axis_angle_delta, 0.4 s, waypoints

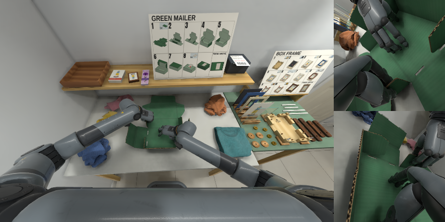R 427 -3 16, 2 2 -100, 48 87 3, 96, tips 16 -13 122, 29 104 124, 6 106 123, -18 108 121. L 535 136 56, 30 18 -94, -1 98 19, 0, tips 17 -39 123, 24 -54 125, 6 -53 124, -13 -50 122. Base. Head 0 53. Camera 123 -1 714, 60 0 -80, 0 -100 0

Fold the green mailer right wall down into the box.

right position: -0.2 -0.3 -1.1; rotation: -0.71 0.70 -0.01 1.9; thumb: 0.0 0.1 0.1; index: 0.0 0.2 0.0; middle: 0.0 0.1 0.1; ring: 0.0 0.0 0.0
left position: -2.9 -0.3 0.6; rotation: 0.66 -0.72 -0.19 10.9; thumb: 0.5 -3.4 -1.8; index: -0.2 2.3 -1.2; middle: 0.0 0.9 -0.5; ring: 0.1 0.6 -0.3
base: 0.0 0.0 0.0
